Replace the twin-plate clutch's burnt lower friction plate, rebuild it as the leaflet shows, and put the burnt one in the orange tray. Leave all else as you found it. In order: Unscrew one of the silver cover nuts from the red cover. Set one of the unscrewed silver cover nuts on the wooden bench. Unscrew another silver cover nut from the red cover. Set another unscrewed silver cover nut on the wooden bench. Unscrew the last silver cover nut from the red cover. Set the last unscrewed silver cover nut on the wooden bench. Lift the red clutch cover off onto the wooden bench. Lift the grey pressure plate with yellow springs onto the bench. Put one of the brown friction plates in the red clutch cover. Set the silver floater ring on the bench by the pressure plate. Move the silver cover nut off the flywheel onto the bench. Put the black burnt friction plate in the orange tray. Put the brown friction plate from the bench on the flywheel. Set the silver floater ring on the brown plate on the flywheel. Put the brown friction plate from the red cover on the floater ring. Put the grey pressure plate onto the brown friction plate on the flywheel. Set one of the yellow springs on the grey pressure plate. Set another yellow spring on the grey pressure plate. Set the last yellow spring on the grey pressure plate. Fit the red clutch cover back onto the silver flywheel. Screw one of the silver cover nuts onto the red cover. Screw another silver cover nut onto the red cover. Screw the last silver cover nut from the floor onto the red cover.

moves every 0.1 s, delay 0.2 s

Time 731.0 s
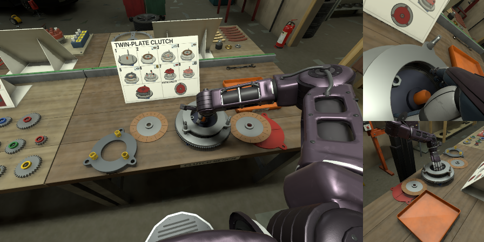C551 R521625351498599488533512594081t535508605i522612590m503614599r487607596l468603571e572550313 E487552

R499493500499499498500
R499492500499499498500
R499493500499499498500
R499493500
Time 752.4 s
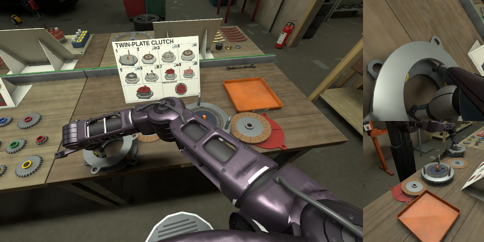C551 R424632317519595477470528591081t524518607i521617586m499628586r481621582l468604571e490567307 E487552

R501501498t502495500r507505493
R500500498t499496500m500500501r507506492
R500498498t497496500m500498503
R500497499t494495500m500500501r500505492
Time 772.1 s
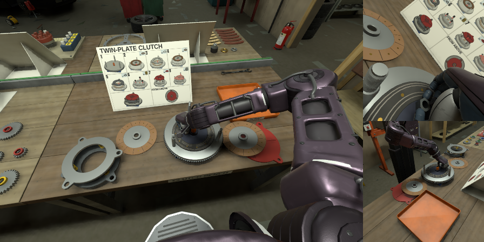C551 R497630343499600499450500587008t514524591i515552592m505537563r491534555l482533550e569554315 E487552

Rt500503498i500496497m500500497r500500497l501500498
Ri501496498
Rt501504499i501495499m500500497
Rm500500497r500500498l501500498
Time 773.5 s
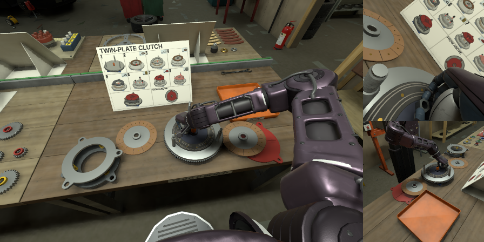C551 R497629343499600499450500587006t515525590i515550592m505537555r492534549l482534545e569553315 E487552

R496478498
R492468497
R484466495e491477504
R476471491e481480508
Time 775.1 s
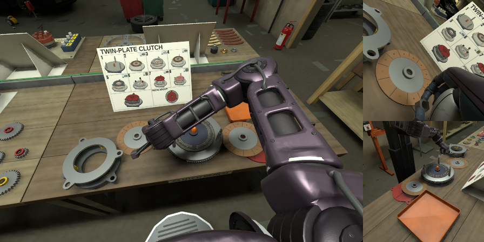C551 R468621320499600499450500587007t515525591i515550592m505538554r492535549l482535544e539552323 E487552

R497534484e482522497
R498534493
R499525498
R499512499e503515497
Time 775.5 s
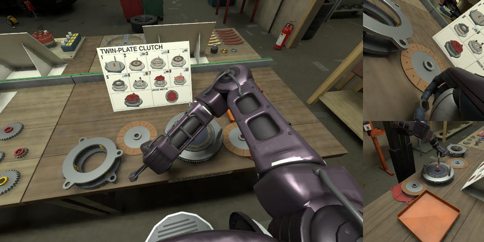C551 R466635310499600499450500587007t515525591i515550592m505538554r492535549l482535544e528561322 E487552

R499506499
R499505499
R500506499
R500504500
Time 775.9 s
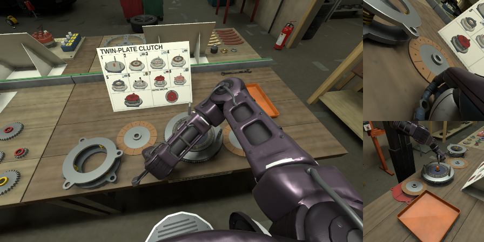C551 R466642310499600499450500587007t515525591i515550592m505538554r492535549l482535544e529566321 E487552

R499502500
R499501499
hold
hold
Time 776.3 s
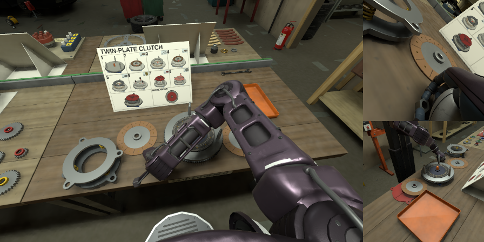C551 R466643310499600499450500587007t515525591i515550592m505538554r492535549l482535544e529567321 E487552

hold
hold
R499500499
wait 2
Rt500502499i500498499
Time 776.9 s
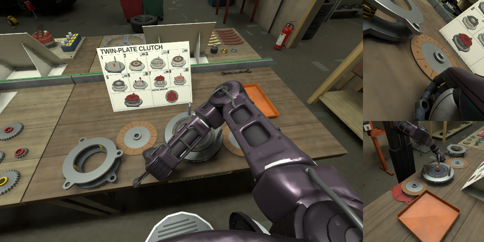C551 R466643310499600499450500587007t515525591i515550592m505538554r492535549l482535544e529567321 E487552

Rt500501500i500499500
Rt500498500i500502500
Rt500495500i500504499
Rt499492501i499509499m500499502r500500502l500500501
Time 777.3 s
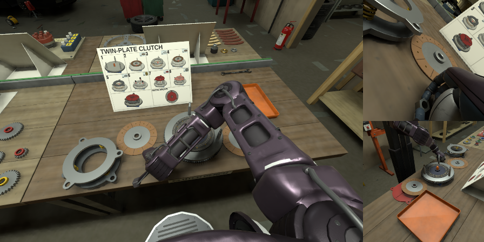C551 R466643310499600499450500587008t515524591i515551592m505538554r492535549l482535544e529567321 E487552

Rt499495500m500499504r500499504
Rt499499500i499504500m500500505l500498505
Rm500500505r500500503
Rm500500504r500500502
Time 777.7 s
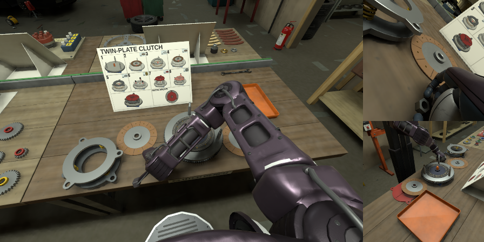C551 R466643310499600499450500587018t514518591i514559591m505537557r492534551l482534545e529567321 E487552

hold
R500497499r500500502l500500501
R500492499t500501500m500500501
R499483499r500499501
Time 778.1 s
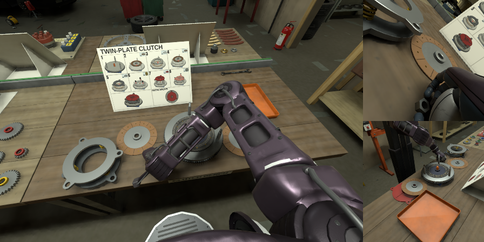C551 R466643310499600499450500587017t514519591i514559591m505537562r492534554l482533549e529567321 E487552

R499473500e501480504
R500475500e502480504
R499486499
R499496499
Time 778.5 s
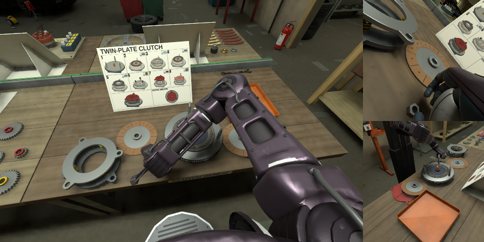C551 R466634310499600499450500587016t514520591i514559591m505537562r492533555l482533550e530560323 E487552

hold
hold
hold
R499479501500505500500e493475502
R499459504500509500500
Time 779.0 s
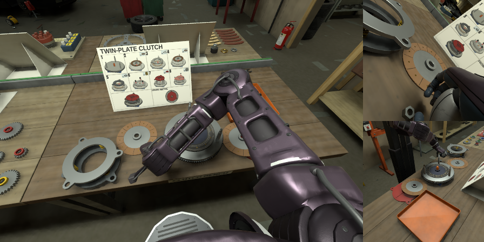C551 R466633310499600499450500587016t514520591i514559591m505537562r492533555l482533550e530559323 E487552

R502452511500512500500
R509455518500514499500e497435495
R517463528500516499500e498425490
R522468534500517499500e512443490
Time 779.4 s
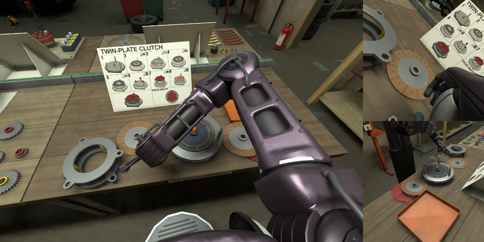C551 R467618313498600499462500592016t514520591i514559591m505537562r492533555l482533550e530549323 E487552

R528477536500517500500e529472494
R535485534500517500500e535487496
R542496528500516499500e537496496
R546502523500516499500e538501496
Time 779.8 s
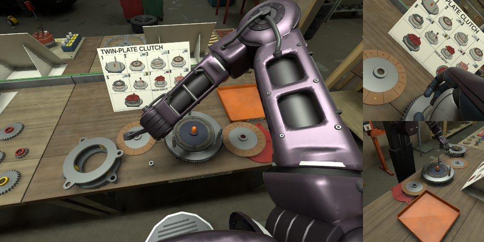C551 R477607327498600499484501599016t514520591i514559591m505537562r492533555l482533550e534526320 E487552

R547507518500516499500e536505496
R545509517500516500500e534507495
R543516515498514500500e534513495
R539522512496512500500e533520495
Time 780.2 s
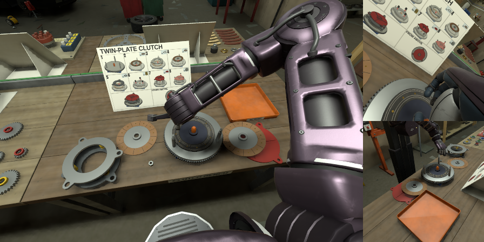C551 R496608336498600499508501600016t514520591i514559591m505537562r492533555l482533550e550526318 E487552

R525517507496508500500
R509506502
hold
hold
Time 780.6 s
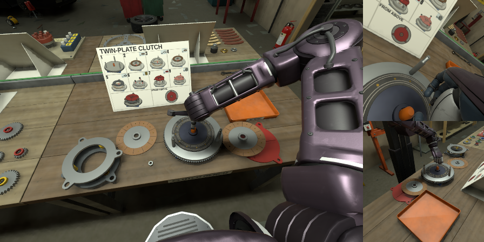C551 R509614340497600494522506597016t514520591i514559591m505537562r492533555l482533550e561532316 E487552

hold
hold
hold
R499499500
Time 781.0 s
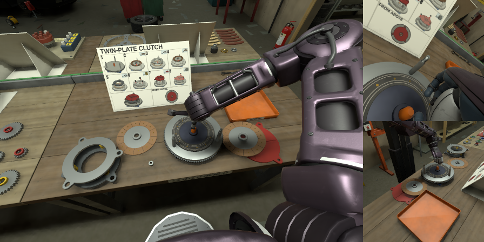C551 R509614340497600494522506597016t514520591i514559591m505537562r492533555l482533550e562532316 E487552

hold
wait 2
Rt500499501i500501502m500500501
Rt501495507i500507509m500500510
Rt500485512i501518513m499512529
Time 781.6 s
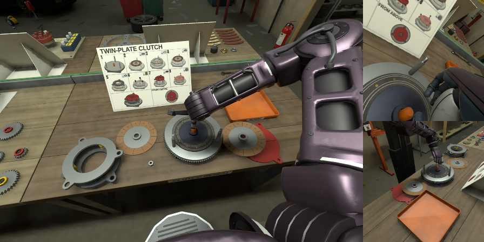C551 R509614340497600494522506597016t514519591i514560592m505537562r492533555l482533550e562532316 E487552

Rt501475511i504525510m499531539
Rt499477505i504520503m500549530
Rt498485500i505510499m501535513
Rt498493499i503503499m501524502
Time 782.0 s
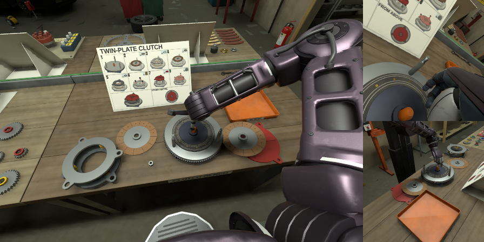C551 R509614340497600494522506597067t514496604i517586605m504565604r492533555l482533550e562532316 E487552

hold
hold
hold
hold
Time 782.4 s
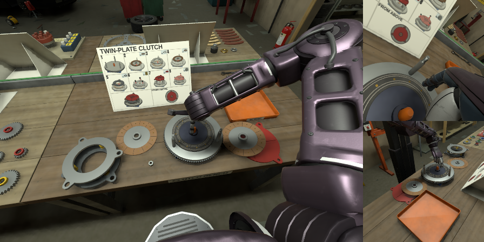C551 R509614340497600494522506597081t512489603i519587605m505588606r492533555l482533550e562532316 E487552

R499508498t500512501i500489500m500489499
R500515498
R500516498t500514501i500490500m500489500
R500512499t500503500i500502499m500499500
R499510499t500507500i500498500m500495500
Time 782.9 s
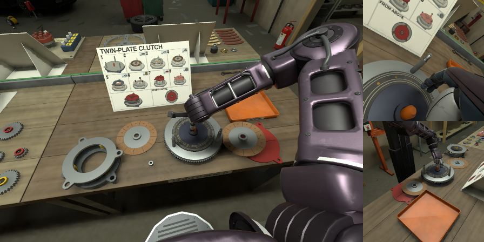C551 R509617340497600494522506597068t512498604i519578606m505580605r492533555l482533550e562534317 E487552

R499510500t500505500i500495500m500495500
R499510499
R499509499t500503500i500499500m500499500
R499505499t501509500i500496500m500496500r500501499l501500499
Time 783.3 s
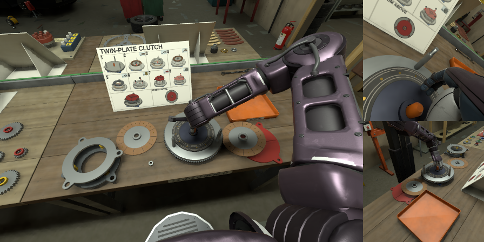C551 R509622340498600495522506597056t512506605i519574605m505574605r492533555l482533550e561538318 E487552

Rt500503500i500498500m500498500r500501500l501500500
Rt500498500i500499500r500500501
Rl500500501
hold
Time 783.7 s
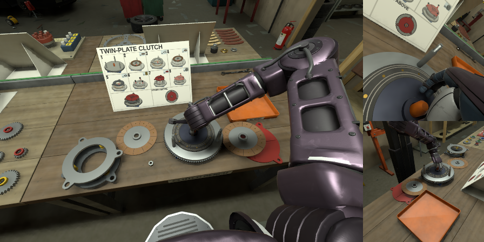C551 R509625340497600494522506597045t513513605i519570605m505571605r492534555l482533549e560540318 E487552

R500501499
R500502498
R500503497
R500502497e497499501
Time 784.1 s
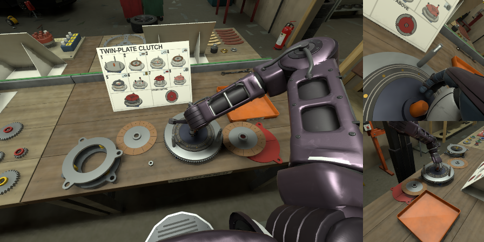C551 R509625340497600495522506597050t513509605i519570605m505571605r492534556l482533550e560540318 E487552

R500503498
R499503499
R499504499
R499503499
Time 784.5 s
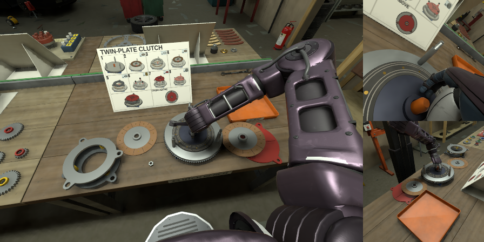C551 R510627339497600495522506597050t513508605i519570605m505571605r492534556l482533550e560541319 E487552

R499503499
R499503499
Rm501500500
R499503499i501500500
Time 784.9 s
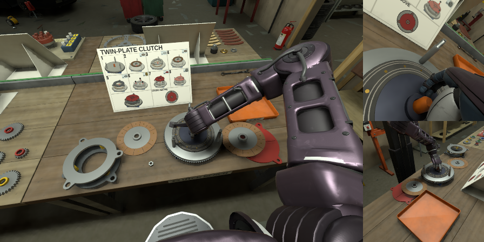C551 R510628340497600495522506597050t513508605i519570605m505570605r492534556l482533550e559542319 E487552

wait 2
Rt500505500i500495500m500495501
hold
Ri500495500
Rt500504500i500495500m500495500
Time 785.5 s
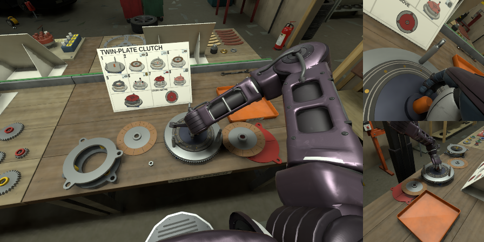C551 R510629340498600496522505597046t513510605i520569605m505569605r492534556l482533550e559542319 E487552

R499503497t500504500i500495500m500495500
Rt500504500
Rt500499500m500495500
Rm500495500
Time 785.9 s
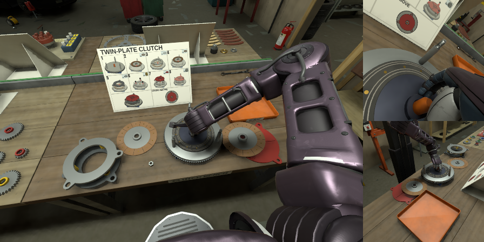C551 R510629340498600496522505597038t513514605i520566605m505564605r492534556l482533550e559542319 E487552

Rm500501500
Ri500498500m500501500
Rt500507499i500497500m500497499r500500499
Rt501514497i500494499m500493498r500500498l500500498
Rt501518497i499491499m500491498r500500497
Rt501516497i499490499l501500498
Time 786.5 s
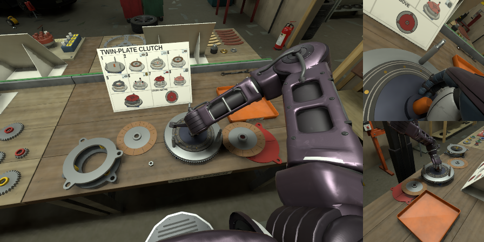C551 R510629340497600496522505597036t513516604i520566605m505562605r492534555l482533550e559542319 E487552

Rm500491498r500500498l501501498
Rm500490497r500500498
Rr500500498l500500498
hold
Rr500500498l500500498
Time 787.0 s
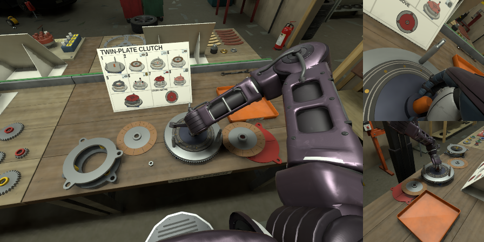C551 R510629340497600495522505597033t513517604i519564605m506562605r492534551l483533546e559542319 E487552

hold
Ri500493499r500500498l500501498
hold
R499501498
R499500498r499501499l500501499
R499499499
R499498499
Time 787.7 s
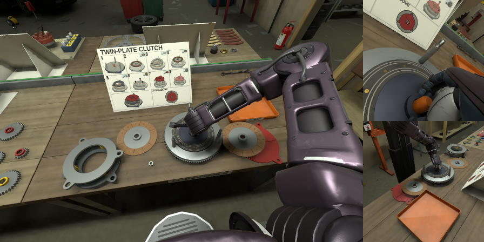C551 R510628339497600495522505597033t513517604i520563605m506562605r492534548l482534543e559542319 E487552

R498497499
R498496499m499490497r500501499
R499495499
R499495498
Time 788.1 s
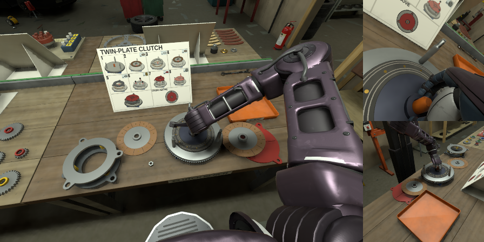C551 R510628339497600494522506597032t513518604i520563605m505561605r491535548l482535543e559542318 E487552

R499497498t501507499m500493499r500501500
R499497498t501505499i500497500
Rt501507498i500497500m500492498l500500501
Rt501508497i500497499m500491497
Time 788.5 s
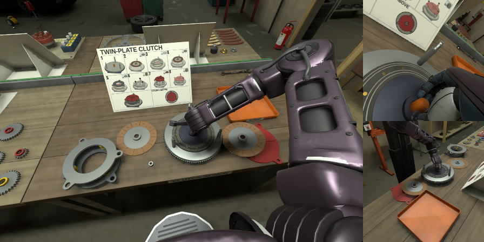C551 R510627339498600494522506597021t513525603i519558604m505560606r492536547l482535543e560541318 E487552

Rt501509497i500496499
Rl500500499
Rl500500499
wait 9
R498498498503500499500
R498498498507500498500t500504499i499500500m500494498r500500501l500500501
Rt500493501i500508501m501503499r500498503l501498502
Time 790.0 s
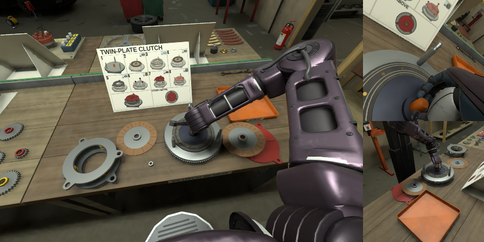C551 R510626339498600495522505597020t513526603i520557604m505560606r492536547l481535543e560541318 E487552

Rt500483501i501514501m501515501r500497505l501498506
Rt500482501i501513500m500515501r500499506l500499504
Ri500508500l500500502
Rr500501503l500500501
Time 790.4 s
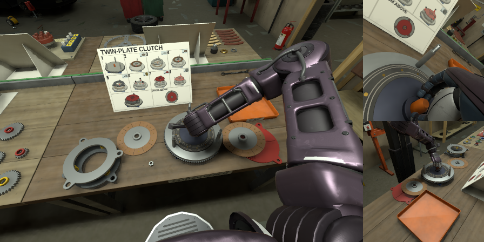C551 R510626340499600501522499598036t513516604i520565605m505564605r492533551l482533547e559542319 E487552

Rm500501500r500500502l501499502
Rl500500501
R499501499l500500501
R499502499l500500501
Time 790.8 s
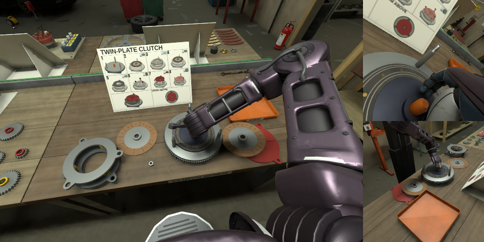C551 R510626340499600501522499598050t513508604i520571605m505570605r492534555l482532549e559542319 E487552

R499503499
R499503499
R500504499
R500504499
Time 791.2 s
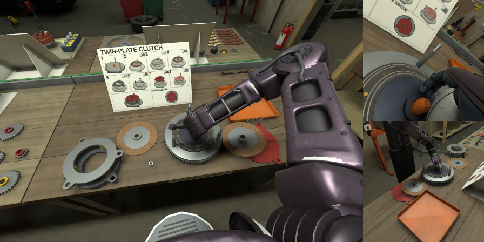C551 R510627340499600501522499598051t513508604i520571605m505570605r492534556l482532550e559543319 E487552

R499504499
R499504499
R499503499
hold
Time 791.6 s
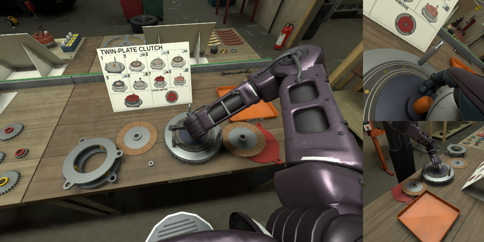C551 R510629340499600501522499598051t513507604i520571605m505570605r492534556l482532550e558544319 E487552

Rt500501501
hold
Rm501500501
Rt500505500i500495500m500495500
hold
Ri500495500
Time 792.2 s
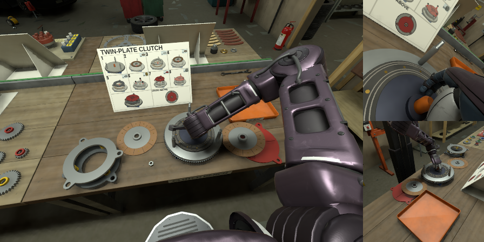C551 R510629340499600501522500598049t513508605i520570605m505570605r492534556l482532550e558544319 E487552

Ri500495500m500495500
R500503501501500500500t500505500i500495500
Ri500498500m500496500
Rt500501500i500501500m500495500
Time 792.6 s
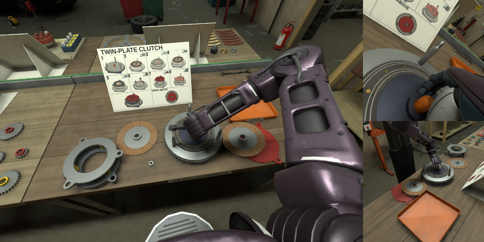C551 R510629340499600500522500598043t512509604i520564605m505564605r492534556l482532550e559544320 E487552

Rt501508500i500497500m500497500r500500499
Rt501517498i500493499m500494498r500500497l501500498
Rt502524496i499489498m500491497
hold
Rt502520496i499488498m500489497r500500498l501500498
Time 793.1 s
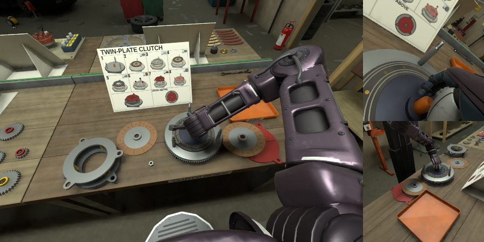C551 R510629340499600501522499598034t513515604i520561605m505561605r492534553l483532548e559544319 E487552

Rr500500498
Rr500500498l500500498
Rr500500498l500500498
hold
Rr500500498l500501498
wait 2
R499501498r500501499l500501499
R499500498
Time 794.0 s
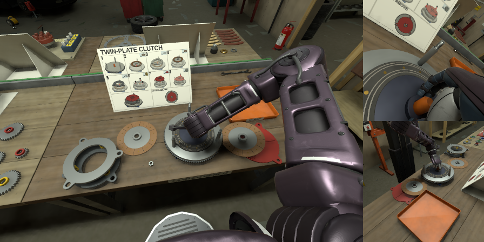C551 R510629340499600501522499598033t513515604i520560605m505560605r492534549l482533544e559544319 E487552

R499499498
R499498498e498496500
R499497498i498488497r499501499l500501499
R499496499
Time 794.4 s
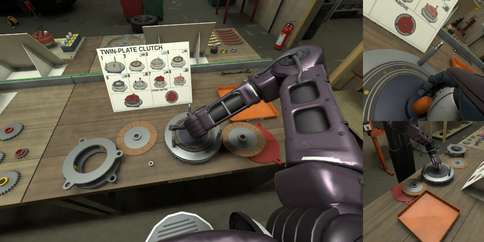C551 R510628340499600501522499598033t513515604i520561606m505560605r492535548l482534543e558543319 E487552

R499495499
R499494499
R499494498
R499494498
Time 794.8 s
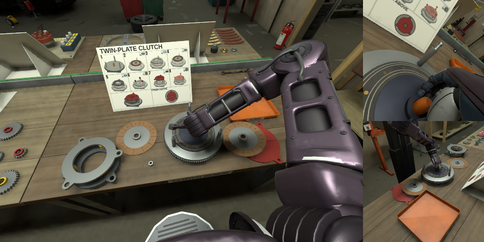C551 R510627340499600501522499598033t513515604i520561605m505560605r491535547l482535543e558542319 E487552

hold
hold
hold
R499497499
